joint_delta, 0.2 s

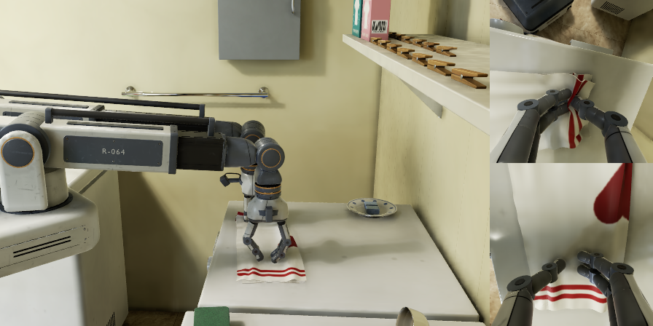R joints 32 84 80 0 -84 6, 472 -435 18, 0 0 -100, 79 -62 0, 16, tips 0 -17 145, 12 17 146, -12 16 147. L joints -42 86 264 -13 -87 -86, 593 -237 23, 13 19 -97, 60 77 23, 0, tips 0 7 144, 12 -8 146, -12 -8 145. Torso joints 652. Camera -296 -1256 575, 62 73 -28, 76 -65 -1

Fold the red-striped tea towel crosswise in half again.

R500500500500500500501t500500500i500499501m500500500 L523503498563505473500t500498499i500503499m500502500
